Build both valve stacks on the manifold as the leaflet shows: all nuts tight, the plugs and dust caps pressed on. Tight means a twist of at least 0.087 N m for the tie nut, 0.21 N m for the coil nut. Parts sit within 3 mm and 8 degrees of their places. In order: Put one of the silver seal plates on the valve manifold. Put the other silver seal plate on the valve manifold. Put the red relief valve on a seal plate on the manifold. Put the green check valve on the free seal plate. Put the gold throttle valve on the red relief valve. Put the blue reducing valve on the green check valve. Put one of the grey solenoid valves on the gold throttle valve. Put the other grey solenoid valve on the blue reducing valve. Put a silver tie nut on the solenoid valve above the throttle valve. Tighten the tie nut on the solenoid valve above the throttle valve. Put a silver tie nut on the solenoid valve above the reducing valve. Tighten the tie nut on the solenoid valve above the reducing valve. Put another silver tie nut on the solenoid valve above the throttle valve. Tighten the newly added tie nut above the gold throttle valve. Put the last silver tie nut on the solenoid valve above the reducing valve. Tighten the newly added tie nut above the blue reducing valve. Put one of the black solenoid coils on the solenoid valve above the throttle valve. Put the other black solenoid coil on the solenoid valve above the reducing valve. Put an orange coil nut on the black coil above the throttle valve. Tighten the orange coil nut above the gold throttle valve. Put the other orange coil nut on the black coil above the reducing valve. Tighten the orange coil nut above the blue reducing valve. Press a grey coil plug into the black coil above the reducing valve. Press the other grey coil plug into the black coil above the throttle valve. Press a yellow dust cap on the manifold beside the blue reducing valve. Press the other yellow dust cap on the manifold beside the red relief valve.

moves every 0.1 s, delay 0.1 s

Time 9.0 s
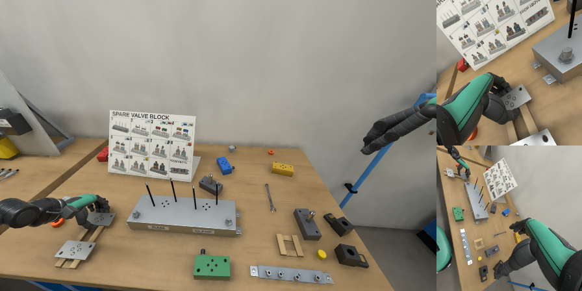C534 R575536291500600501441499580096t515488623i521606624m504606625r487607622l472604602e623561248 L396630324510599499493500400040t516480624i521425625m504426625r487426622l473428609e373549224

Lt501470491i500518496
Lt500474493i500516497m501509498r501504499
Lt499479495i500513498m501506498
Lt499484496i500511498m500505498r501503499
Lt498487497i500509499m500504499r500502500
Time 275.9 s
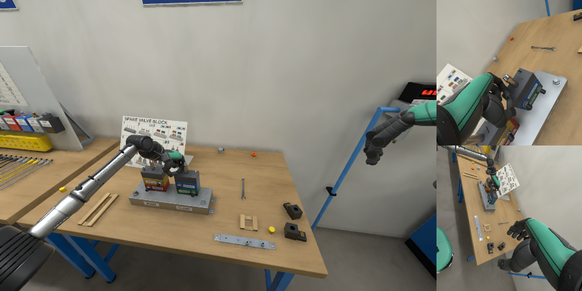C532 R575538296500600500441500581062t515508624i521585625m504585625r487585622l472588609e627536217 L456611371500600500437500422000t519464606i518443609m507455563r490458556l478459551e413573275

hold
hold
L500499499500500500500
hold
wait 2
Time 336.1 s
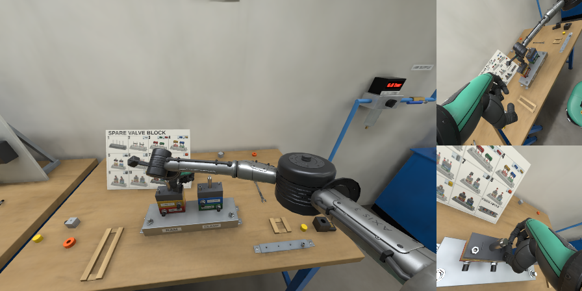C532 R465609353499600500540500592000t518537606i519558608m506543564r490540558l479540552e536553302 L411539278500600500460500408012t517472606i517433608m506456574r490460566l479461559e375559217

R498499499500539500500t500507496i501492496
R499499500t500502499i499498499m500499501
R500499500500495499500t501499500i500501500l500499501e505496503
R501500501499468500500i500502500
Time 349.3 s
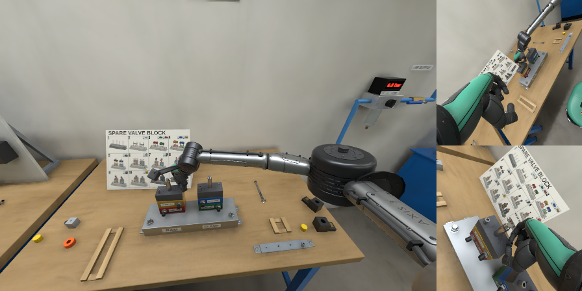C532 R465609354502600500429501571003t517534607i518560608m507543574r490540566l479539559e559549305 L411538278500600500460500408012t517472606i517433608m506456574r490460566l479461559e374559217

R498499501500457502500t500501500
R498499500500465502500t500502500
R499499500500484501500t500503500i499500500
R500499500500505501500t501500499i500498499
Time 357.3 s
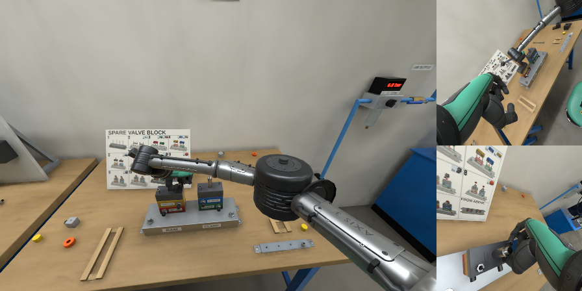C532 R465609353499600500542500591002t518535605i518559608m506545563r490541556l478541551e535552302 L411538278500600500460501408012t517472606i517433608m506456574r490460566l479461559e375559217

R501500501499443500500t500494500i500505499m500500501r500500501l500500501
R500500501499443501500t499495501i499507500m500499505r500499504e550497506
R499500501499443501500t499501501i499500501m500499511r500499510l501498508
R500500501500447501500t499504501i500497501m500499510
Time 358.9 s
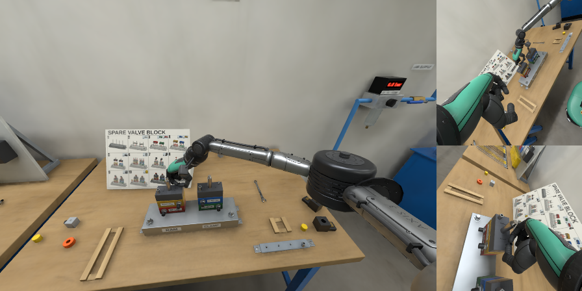C532 R464608354499600500408499539000t519536606i519557608m507543569r490540561l479540555e560552304 L411538278500600500460500408012t517472606i517433608m506456574r490460566l479461559e374559217

R501500500500519499500m500500497r500500497l500500498
R501500499500519499500
R501500499500519500500i504482487m500500497r500501497l500500498
R501500499500519500500
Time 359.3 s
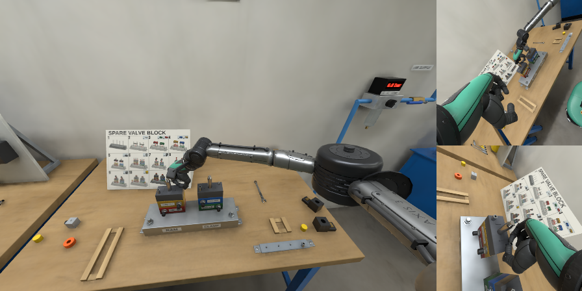C532 R464609354499600500422499562000t518536606i519557608m507543566r490540558l479540553e561549305 L411539278500600500460500408012t517472606i517433608m506456574r490460566l479461559e375559217

R501500499500519500500
R501500499500519499500t501514491i503485490m500501498r500501499l500501499
R501500499499519499500e493495501
R501500499499519500500t501512493i503487491r499501499l500501499
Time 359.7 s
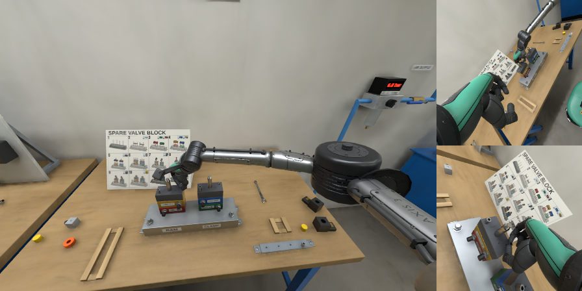C532 R464609354500600500439499579000t518536606i519557608m507544563r490541557l479541552e560548305 L411539278500600500460500408012t517472606i517433608m506456574r490460566l479461559e375559217

R502500499500519500500t502514492i503485490m500501499r499501499l500501499
R502500499500520499500t503516490i504483488
R502500499500520499500t502518489i504482487r500501499
R502500498500519500500
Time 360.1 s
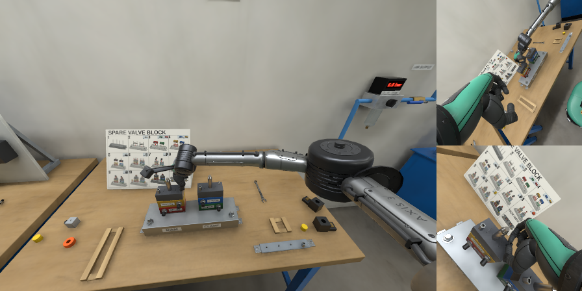C532 R465608353499600501466499594000t517536606i518557608m507545562r490542556l478542551e555547305 L411538278500600500460500408012t517472606i517433608m506456574r490460566l479461559e375559217

R502500498499519500500r500501500
R502500498499519499500i504481486e485498499
R502500498499519499500
R502500498500514500500
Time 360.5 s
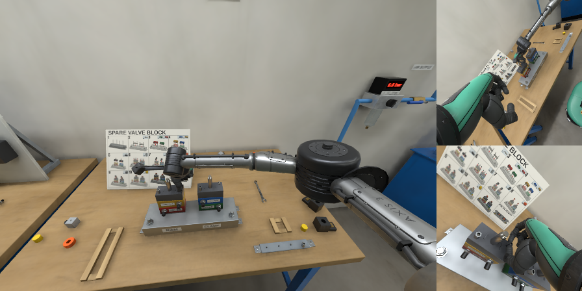C532 R465609353499600500492499600000t516536606i519558608m507545562r490543556l478542551e549547305 L411539278500600500460500408012t517472606i517433608m506456574r490460566l479461559e375559216

R502500498500510500500
R502500498499507499500
R502500498499506499500
R502500498499506500500
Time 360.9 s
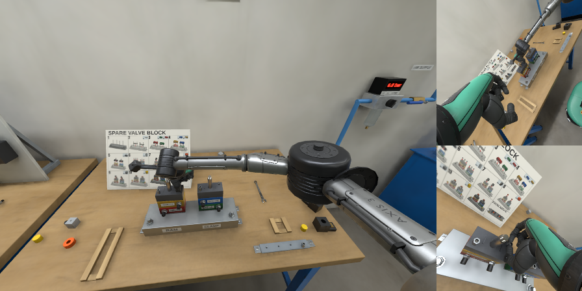C532 R465609353500600501504499600000t516536606i519557608m507545562r490543556l478542551e546548304 L411539278500600500460500408012t517472606i517433608m506456574r490460566l479461559e375559216

R502500498499507500500
R502500498499512500500t505518488
R501500498500516500500
R500499498500518500500
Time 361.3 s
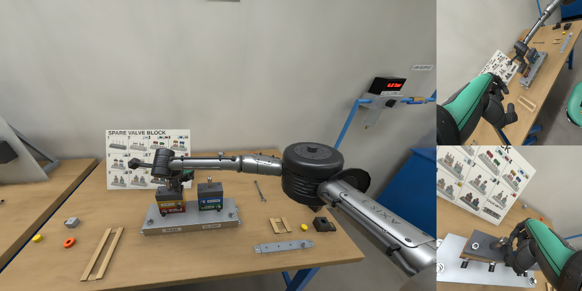C532 R465609353499600501520499598000t516536606i519557608m507545562r490543556l478542551e542549304 L411539278500600500460500408012t517472606i517433608m506456574r490460566l479461559e375559217

R499499498499519500500
R499499498499519500500t504516491i504484489e480508494
R499499498500519500500t505518489i504483487
R499499498500519500500
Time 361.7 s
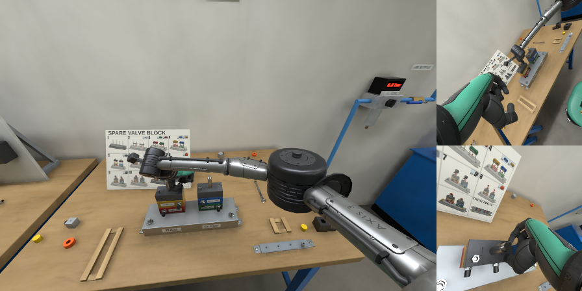C532 R465609353499600501546500589000t516536606i519557607m507545562r490543556l478542551e534551301 L411539278500600500460500408012t517472606i517433608m506456574r490460566l479461559e375559217

R499499498500519500500
R498499498499518500500
R498499499499517500500
R498499499500511500500
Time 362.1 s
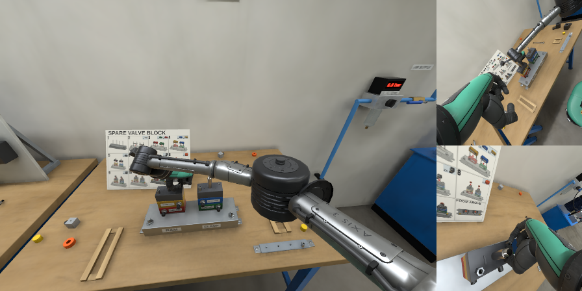C532 R465609353500600500567500574000t515536606i519557607m507545562r490543556l478542551e525552298 L411538278500600500460500408012t517472606i517433608m506456574r490460566l479461559e374559217

R498499499500505500500
hold
hold
Rt505514492i503486491
Rt502505497i501495497
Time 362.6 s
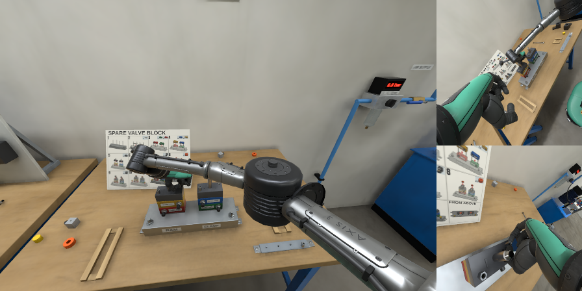C532 R465609352500600501571500571000t515536606i519557607m507545562r490543556l478542551e524553297 L411539278500600500460500408012t517472606i517433608m506456574r490460566l479461559e374559217

Rt500499500i500501500
Rt500498500
Rt500497500i500502500
Rt500497501i500502500
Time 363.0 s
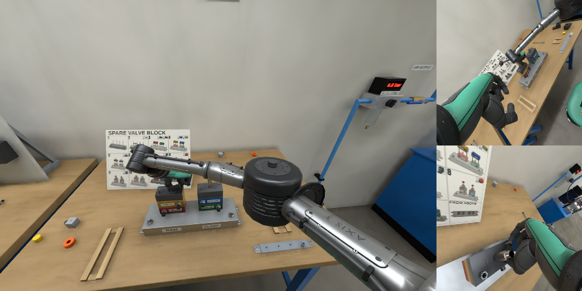C532 R465609352500600501571500571002t515535606i519559608m507545562r490543556l478542551e524552297 L411539278500600500460500408012t517472606i517433608m506456574r490460566l479461559e375559217

Rt500495500i499506499m500499502r500499501l500499501
Rt502494501i499508499m500499506r500499502
Ri499506500m500500507r500498506l501498505
Rt502498500m500500506r500499504l501499503
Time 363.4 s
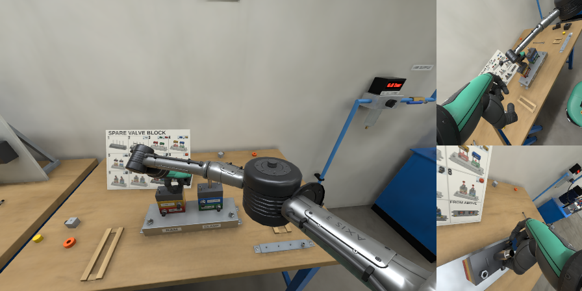C532 R464609352500600500571500571012t516528607i518566607m507544567r490542558l478541552e524552297 L411539278500600500460500408012t517472606i517433608m506456574r490460566l479461559e375559217

Ri500500501m500500506l501498506
Rm500499505r500498503
Rr500498504l500499504
hold
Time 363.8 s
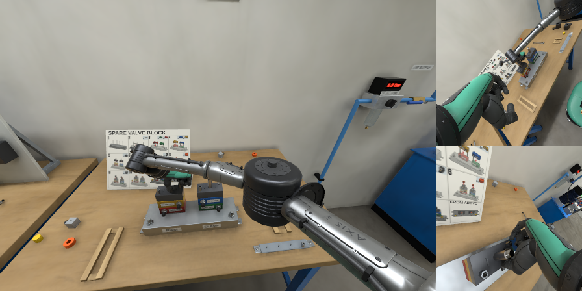C532 R464609352500600500571500571012t517528606i518566608m507544574r490539563l479539558e524552297 L411539278500600500460500408012t517472606i517433608m506456574r490460566l479461559e375559217

Rr500500502
R501499500500499500500r500501501
R501499500500494500500r500501501
R500500500500487500500r500501501
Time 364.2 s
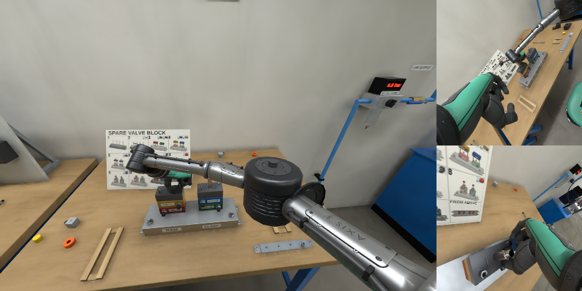C532 R465609352500600500568500573012t517528606i518566608m507543574r490540565l478539559e525552298 L411539278500600500460500408012t517472606i517433608m506456574r490460566l479461559e375559217

R500500500500479500500
R500500501500472500500
R501500501499464500500e538495513
R501501501499458500500
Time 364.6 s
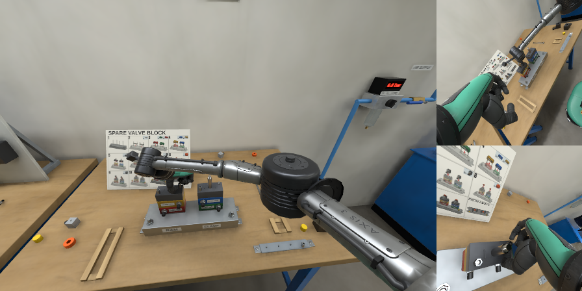C532 R464608353500600500535500594012t517528606i518566608m507543574r490540566l478539559e537552302 L411538278500600500460500408012t517472606i517433608m506456574r490460566l479461559e375559217

R501501501499453500500
R501500501500452500500e543495505
R501499501500455501500
R500499501499461501500
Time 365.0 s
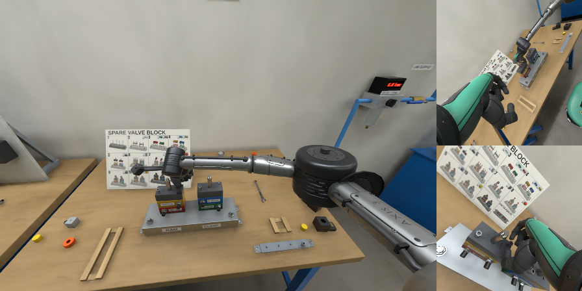C532 R465609353501600501470500595012t517528606i518566608m507543574r490540566l478539559e554550305 L411538278500600500460501408012t517472606i517433608m506456574r490460566l479461559e374559217

R500500501499469501500
R500500501500476501500
R500500501500484501500
R500500501500490501500
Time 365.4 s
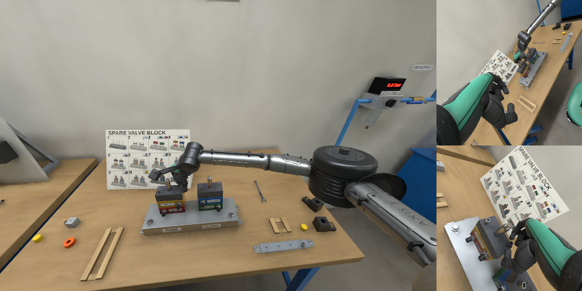C532 R465609354500600501438500578012t517528606i518566608m507543574r490540566l478539559e559551304 L411539278500600500460500408012t517472606i517433608m506456574r490460566l479461559e375559217

hold
R500499500
hold
hold
R500500500499500500500t500503500i500497500
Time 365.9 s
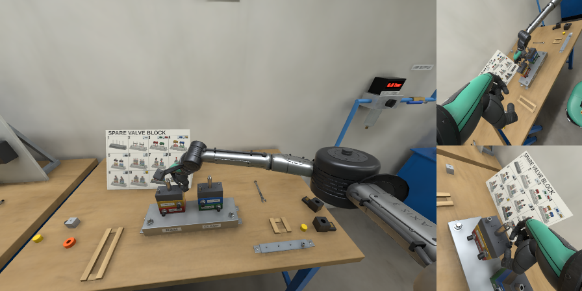C532 R465609354500600501435499576012t517528606i518566608m507543574r490540566l478539559e560551304 L411538278500600500460500408012t517472606i517433608m506456574r490460566l479461559e375559217

Rt500505500i500495500
R500500500499500499500i500495500
Ri501495500
Ri501495500
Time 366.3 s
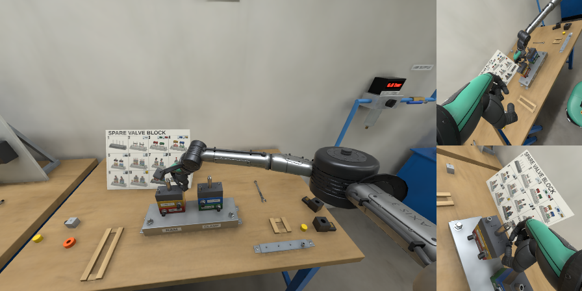C532 R464609354501600499434501576004t517533606i518561608m507543574r490540566l478539559e559551305 L411538278500600500460500408012t517472606i517433608m506456574r490460566l479461559e375559217

Rt501501500i501495500
Rt500502500i500495500
Rt500503500i500500499
Rt500503500
R501500499500502500500t500503498i501494497
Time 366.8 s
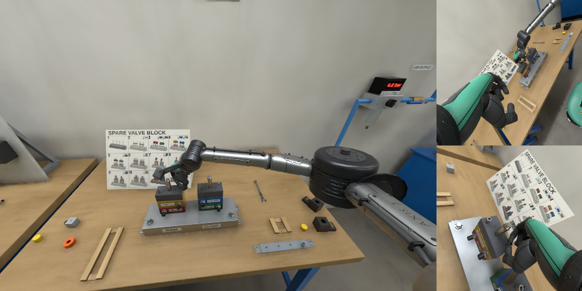C532 R464609354501600499435501576001t517535607i518558608m507543574r490540566l478539559e559551304 L411539278500600500460500408012t517472606i517433608m506456574r490460566l479461559e375559217

R501499499501509501500t502510494i503486493m500500497r500500497l501501498e499496501
R500499499501515501500t502517489i504480488
R500500498501517500500t503517489i505480486m500500497r500500497l501501497
R501500498500518500500t503518488i505480486m500500497r500500497
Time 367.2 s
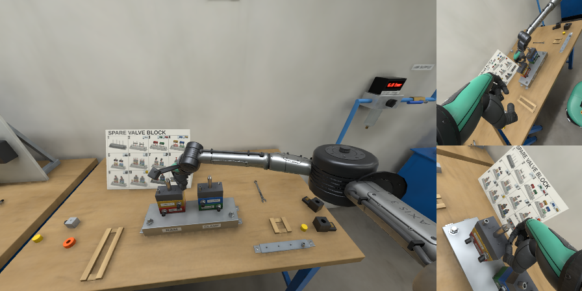C532 R465608354500600500449499586000t517536606i518557608m507544571r490540563l479540557e558550304 L411538278500600500460500408012t517472606i517433608m506456574r490460566l479461559e375559216

R501500498500519500500m500500497r500500497l500500498
R501500498500519500500m500500497r500500497l500500498
R501500498500518500500t504518488m500500497r500500497l500500498
R501500498500516500500
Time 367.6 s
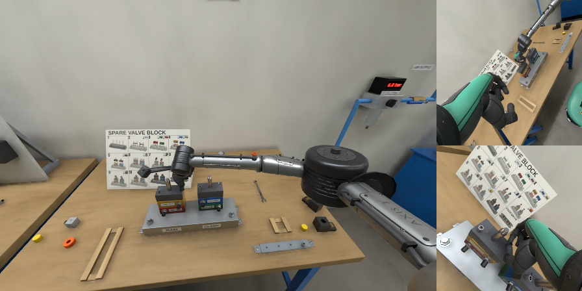C532 R465608354499600501473499596000t516536606i518557609m507544567r490540560l479540554e554550304 L411538278500600500460500408012t517472606i517433608m506456574r490460566l479461559e375559217

R501500498500510499500i505479485m500500497r500501497l500501498
hold
hold
Rt504517489i504481487m500501498r500501499l500500499
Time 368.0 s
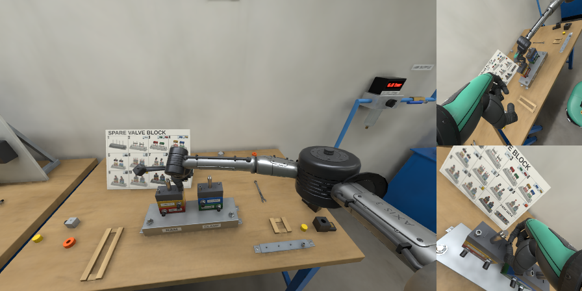C532 R465608353500600501481499598000t516536606i518557609m507544564r490541557l478541552e552551304 L411538278500600500460500408012t517472606i517433608m506456574r490460566l479461559e375559216

Rt502508496i502491495m500500499
Rt500499500i499500500m500500501r500500501l500500501
Ri500501500r500499501l500500501
Rt500498500i499502500
Rt500497500i500502499
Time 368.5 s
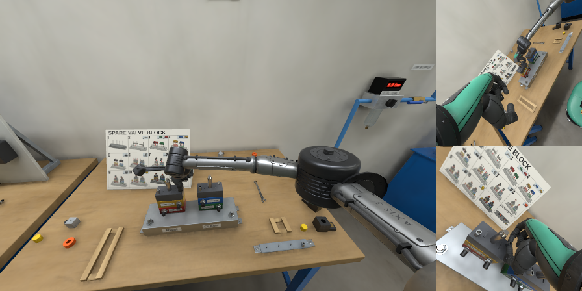C532 R465608353500600501481499598001t515535606i518559609m507544565r490541558l478541553e552551305 L411538278500600500460500408012t517472606i517433608m506456574r490460566l479461559e375559217

Rt500495501i499504500
Rt501492502i499509499m500499504r500500503l501499502
Rt501495501m500500506r500500504l501498503
Rt502497499i500504499m500500506l500499502
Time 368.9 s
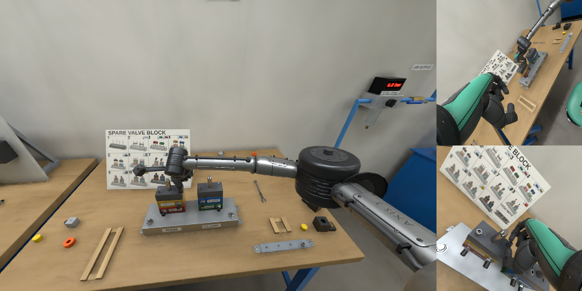C532 R465609353500600501481499598012t516528608i517567608m507543568r491541560l479540554e552551305 L411538278500600500460500408012t517472606i517433608m506456574r490460566l479461559e375559217

Ri500499500m499500505l500500502
Rr500500502l500500502
Ri500499500m500500502
Rr500500502l500500502
Rr499500502
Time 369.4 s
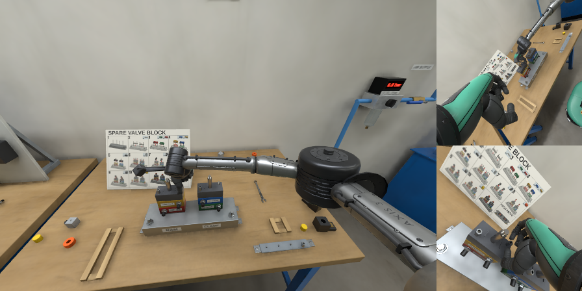C532 R465609353500600501481499598012t518528606i517566608m507543574r490541564l478539558e552551305 L411538278500600500460500408012t517472606i517433608m506456574r490460566l479461559e375559217

Rl500500502
R500499500499497500500r500500502
R500499500499492500500l501500501e505495501
R500500500500486500500
R500500500500481500500
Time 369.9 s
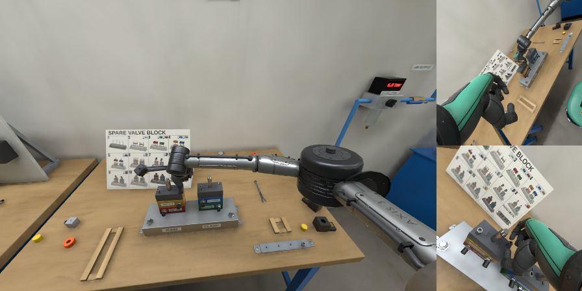C532 R465609353500600500471500596012t518528606i517566608m507543574r490541566l479539559e554550305 L411538278500600500460500408012t517472606i517433608m506456574r490460566l479461559e375559217

R500500501499480501500
R500499501499482501500
R500499501500487500500
R499500500500491500500t500501501i500499500
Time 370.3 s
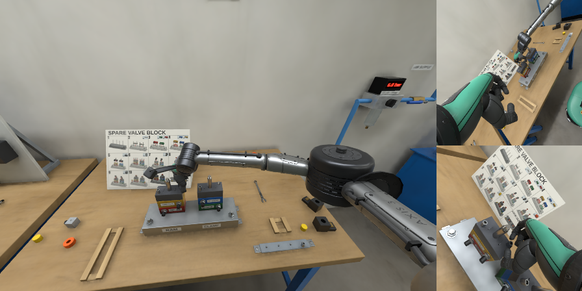C532 R464608353500600500449500586012t518528606i517566608m507543574r490541566l479539559e557550305 L411538278500600500460500408012t517472606i517433608m506456574r490460566l479461559e374559217

R499500500t500505500i501495500
hold
Rt500504500i501495500
Ri500495500
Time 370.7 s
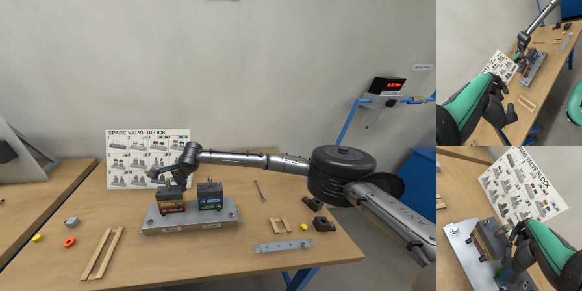C532 R464608354500600500444500583005t518532606i518561608m507543574r490541566l479539559e558550305 L411538278500600500460500408012t517472606i517433608m506456574r490460566l479461559e375559217

Rt500501500i500495500
Rt500502500i500495500
Rt500503500i500499500
Rt500503500
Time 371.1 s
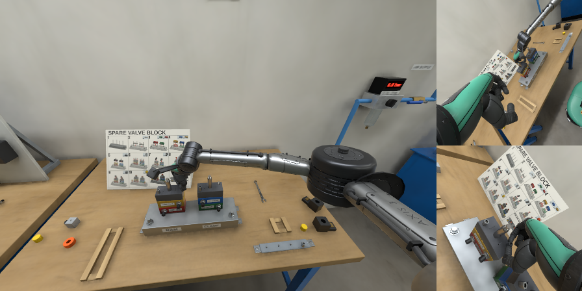C532 R464608354500600499445500583001t518534606i518558609m507543574r490541566l479539559e558550305 L411538278500600500460500408012t517472606i517433608m506456574r490460566l479461559e375559217

Rt500501500
Rt500504497i501493496r500500499
Rt501511493i503486492m500500497r500500497l500500498
Rt502518488i504480486
R501499499500499500500m500500497r500500497l501500497
Rt503519489i505480487m500500497r500500497
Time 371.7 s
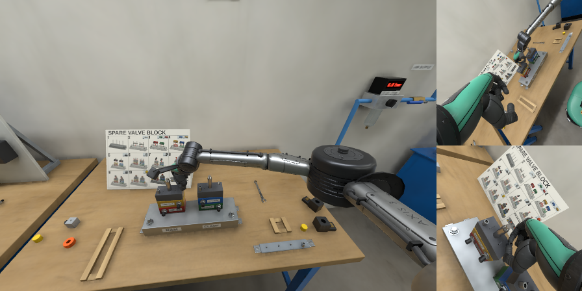C532 R464609354500600499445501583000t518536606i518557608m507543571r490541564l479539558e558550305 L411538278500600500460500408012t517472606i517433608m506456574r490460566l479461559e375559217

Rm500500497l501501498
R500500499t502518488i504480486m500500497r500500497l500500498
Rm500500497l500500498
Rm500500497r500500497l500500498
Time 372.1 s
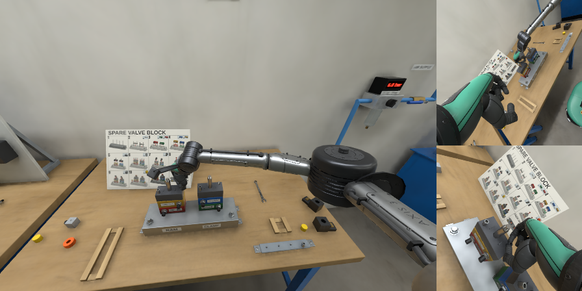C532 R464608354500600500444500583000t518536606i518557609m507543568r491540560l479540555e558550305 L411538278500600500460500408012t517472606i517433608m506456574r490460566l479461559e375559217

hold
R501500499500505500500m500501497r499501498l500501498
R501501498501512500500
R501501498501517500500
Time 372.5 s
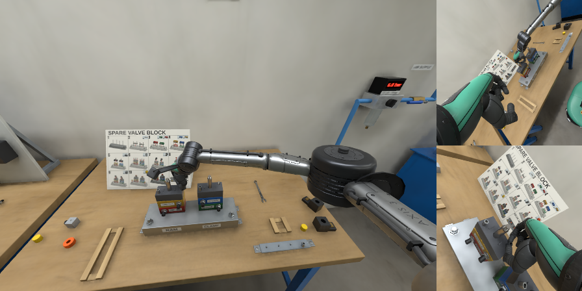C532 R464608354500600500448500585000t518536606i519557609m507544564r490541558l479540552e558550305 L411538278500600500460500408012t517472606i517433608m506456574r490460566l479461559e375559217

R501501497500519500500m500501499r500501499l500501499e490498500
R501501497499519500500
R502501497500518499500
R502501497500518499500t505518488r500501499
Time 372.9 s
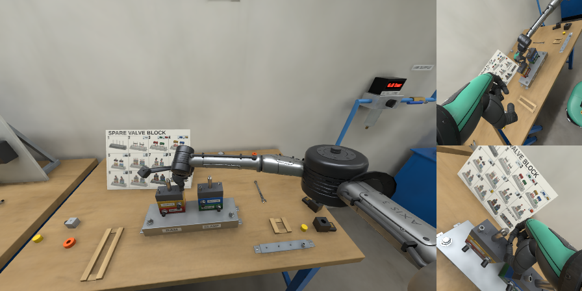C532 R464609353499600500472500596000t516536606i519557609m507545563r490542557l478542551e553550304 L411539278500600500460500408012t517472606i517433608m506456574r490460566l479461559e375559216

R502501497500519499500
R502501497499514500500
hold
hold
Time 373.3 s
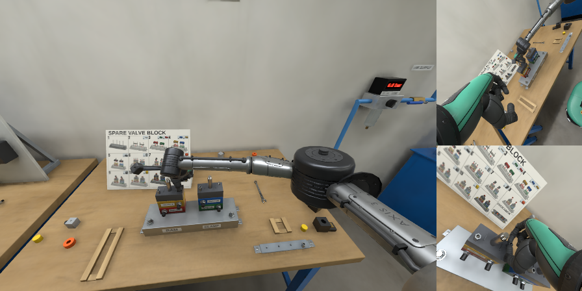C532 R465609353500600500492500600000t516536606i519557609m507545563r490542556l478542551e549551304 L411539278500600500460500408012t517472606i517433608m506456574r490460566l479461559e375559216

R501499499500500500500
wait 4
R500499499500500500500
hold
hold
hold
Rt503512493i502487492
